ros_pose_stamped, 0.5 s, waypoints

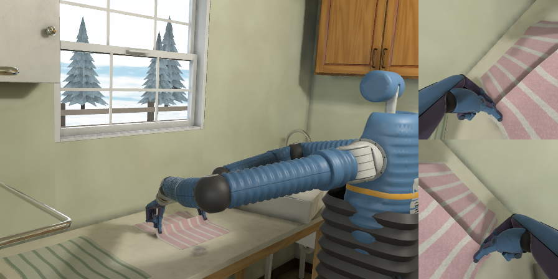R 736 218 29, -3 0 -100, 100 -2 -3, 2, tips 16 22 144, 16 39 141, 7 37 76, -9 33 62. L 743 493 30, -2 0 -100, -100 2 2, 0, tips 16 -25 145, 17 -42 143, 6 -36 78, -9 -32 67. Camera -521 1585 703, 66 -73 -16, -73 -68 5
right_pose: {position: {x: 0.7358, y: 0.2184, z: 0.0287}, orientation: {x: -0.714, y: -0.700, z: 0.011, w: 0.011}}
right_gripper: {position: 0.0016}
right_thumb: {thumb_x: 0.0160, thumb_y: 0.0217, thumb_z: 0.1445}
right_index: {index_x: 0.0158, index_y: 0.0393, index_z: 0.1415}
right_middle: {middle_x: 0.0065, middle_y: 0.0374, middle_z: 0.0762}
right_ring: {ring_x: -0.0088, ring_y: 0.0328, ring_z: 0.0624}
left_pose: {position: {x: 0.7435, y: 0.4928, z: 0.0303}, orientation: {x: 0.699, y: -0.715, z: -0.006, w: 0.008}}
left_gripper: {position: 0.0000}
left_thumb: {thumb_x: 0.0164, thumb_y: -0.0246, thumb_z: 0.1445}
left_index: {index_x: 0.0167, index_y: -0.0419, index_z: 0.1427}
left_middle: {middle_x: 0.0064, middle_y: -0.0358, middle_z: 0.0782}
left_ring: {ring_x: -0.0086, ring_y: -0.0317, ring_z: 0.0674}

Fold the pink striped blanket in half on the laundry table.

right_pose: {position: {x: 0.7045, y: 0.2190, z: 0.0921}, orientation: {x: -0.714, y: -0.700, z: 0.025, w: 0.022}}
right_gripper: {position: 0.0000}
right_thumb: {thumb_x: 0.0150, thumb_y: 0.0306, thumb_z: 0.1445}
right_index: {index_x: 0.0176, index_y: 0.0299, index_z: 0.1365}
right_middle: {middle_x: 0.0063, middle_y: 0.0377, middle_z: 0.0703}
right_ring: {ring_x: -0.0088, ring_y: 0.0354, ring_z: 0.0577}
left_pose: {position: {x: 0.7090, y: 0.4933, z: 0.0928}, orientation: {x: 0.706, y: -0.708, z: -0.019, w: 0.020}}
left_thumb: {thumb_x: 0.0155, thumb_y: -0.0351, thumb_z: 0.1445}
left_index: {index_x: 0.0181, index_y: -0.0300, index_z: 0.1372}
left_middle: {middle_x: 0.0068, middle_y: -0.0360, middle_z: 0.0734}
left_ring: {ring_x: -0.0086, ring_y: -0.0337, ring_z: 0.0606}
